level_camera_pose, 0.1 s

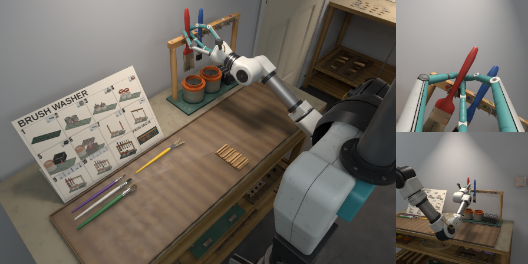R -28 532 1049, -73 -18 66, 67 2 74, 9, tips 0 -17 198, 5 7 196, -4 6 196. Base. Camera 851, 1 72 70, 100 -2 0
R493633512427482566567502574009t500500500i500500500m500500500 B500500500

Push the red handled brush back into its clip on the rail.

R493633512427482566567502574013t500498499i503501500m498501499
